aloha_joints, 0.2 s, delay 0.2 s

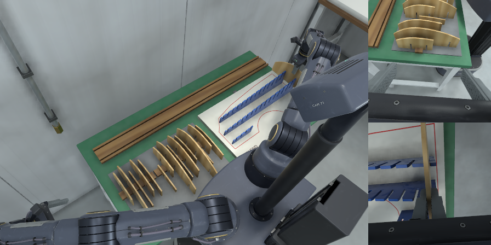R joints 63 41 -4 56 -6 64 -57, 293 -726 142, 1 0 -100, -11 -99 0, 6. L joints 54 49 8 48 10 109 -142, 395 509 211, -9 -76 -64, -99 11 0, 110. Torso joints 505. Base. Camera -22 465 1191, 37 -42 -83, -69 -72 5
[0.951, 0.852, 0.138, 0.834, 0.176, 1.907, -2.479, 1.00, 1.092, 0.722, -0.066, 0.978, -0.107, 1.121, -0.994, 0.05, 0.505, 0.000, 0.000, 0.000]

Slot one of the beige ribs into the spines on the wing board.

[0.951, 0.852, 0.138, 0.834, 0.176, 1.907, -2.479, 1.00, 1.097, 0.739, -0.065, 0.979, -0.106, 1.104, -0.997, 0.00, 0.505, 0.000, 0.000, 0.000]
